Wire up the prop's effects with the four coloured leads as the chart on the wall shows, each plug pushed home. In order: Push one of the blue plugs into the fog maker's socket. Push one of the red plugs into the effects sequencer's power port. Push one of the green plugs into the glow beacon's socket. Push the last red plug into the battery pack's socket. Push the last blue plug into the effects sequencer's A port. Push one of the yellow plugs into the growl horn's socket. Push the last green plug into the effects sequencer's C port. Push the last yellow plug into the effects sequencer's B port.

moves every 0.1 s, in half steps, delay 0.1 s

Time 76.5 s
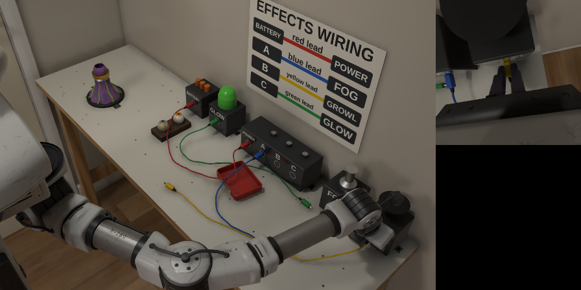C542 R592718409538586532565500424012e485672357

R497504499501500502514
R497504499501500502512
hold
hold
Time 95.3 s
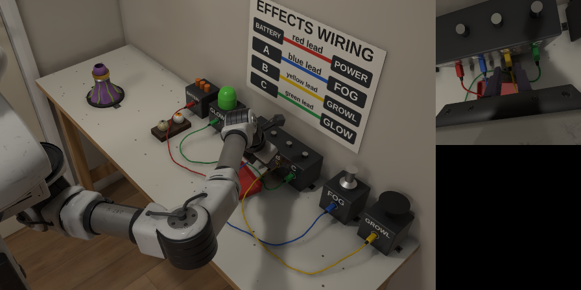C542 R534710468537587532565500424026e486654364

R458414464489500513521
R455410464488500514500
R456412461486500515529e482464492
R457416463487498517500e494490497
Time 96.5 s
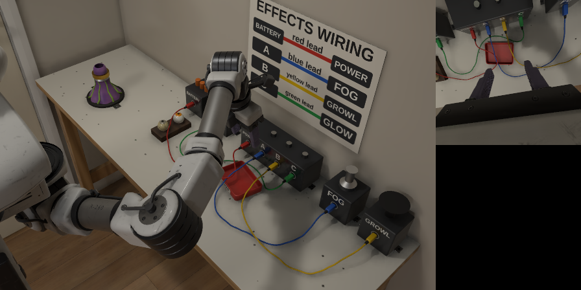C542 R516675453520597517565500424060e479639359

hold
hold
hold
hold
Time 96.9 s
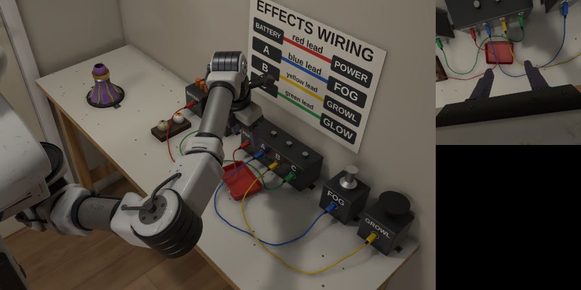C542 R516675453520597517565500424060e479639359

hold
hold
hold
hold
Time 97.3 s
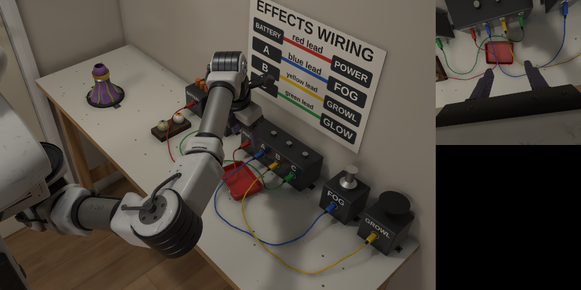C542 R516675453520597517565500424060e479639359

done
